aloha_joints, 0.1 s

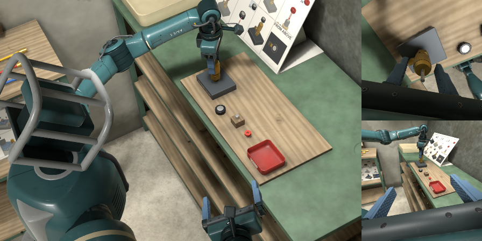R joints 20 29 15 129 -79 85 -42, 379 -160 1111, 29 94 -20, 93 -22 30, 110. L joints 73 47 -53 63 -112 106 -24, 555 420 959, 0 0 -100, -54 -84 0, 54. Torso joints 368. Base. Camera 131 -912 2277, 14 65 -75, 94 -33 -11
[1.281, 0.825, -0.923, 1.099, -1.957, 1.856, -0.421, 0.49, 0.355, 0.512, 0.262, 2.259, -1.374, 1.479, -0.742, 1.00, 0.368, 0.000, 0.000, 0.000]

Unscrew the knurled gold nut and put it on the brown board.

[1.261, 0.827, -0.926, 1.101, -1.958, 1.834, -0.421, 0.12, 0.354, 0.512, 0.263, 2.258, -1.374, 1.479, -0.742, 1.00, 0.368, 0.000, 0.000, 0.000]
